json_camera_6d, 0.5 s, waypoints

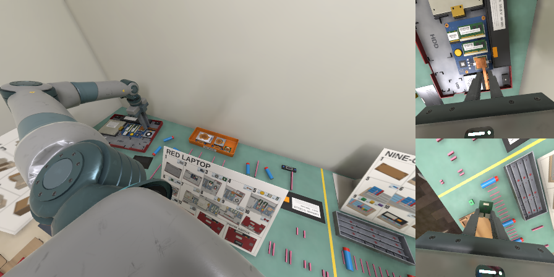R 541 430 374, 1 66 75, 85 -40 35, 32. L -392 -83 885, 1 66 75, 24 -73 64, 20. Base. Head 40 49. Camera 659, 0 -66 -75
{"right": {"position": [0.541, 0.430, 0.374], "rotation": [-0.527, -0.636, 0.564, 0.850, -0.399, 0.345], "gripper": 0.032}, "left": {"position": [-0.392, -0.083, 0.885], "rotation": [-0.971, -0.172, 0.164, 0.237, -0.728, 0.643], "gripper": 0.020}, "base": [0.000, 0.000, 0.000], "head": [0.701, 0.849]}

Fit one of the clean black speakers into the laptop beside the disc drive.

{"right": {"position": [0.541, 0.431, 0.373], "rotation": [-0.527, -0.638, 0.562, 0.850, -0.399, 0.345], "gripper": 0.000}, "left": {"position": [-0.332, -0.084, 0.841], "rotation": [-0.783, -0.464, 0.415, 0.622, -0.591, 0.513], "gripper": 0.078}, "base": [0.000, 0.000, 0.000], "head": [0.700, 0.849]}
